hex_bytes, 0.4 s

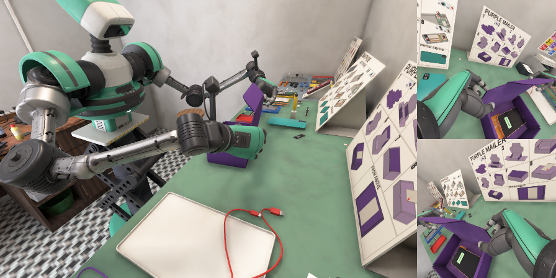R 90 250 454, 15 48 86, 97 11 -23, 18, tips 15 24 125, 15 70 125, 6 44 74, -10 40 66, -21 39 59. L 194 250 714, -48 48 -74, -87 -11 49, 18, tips 15 -24 124, 16 -70 125, 6 -44 75, -10 -40 66, -21 -39 59. Base. Camera 395, -4 49 87, 100 8 0

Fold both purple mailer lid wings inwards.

800800800800800800E977FE85A7F38027AF801800800800800800800800800800800800800800800800E4D8007B47FF7F984D802800800800800800800800800800800800800
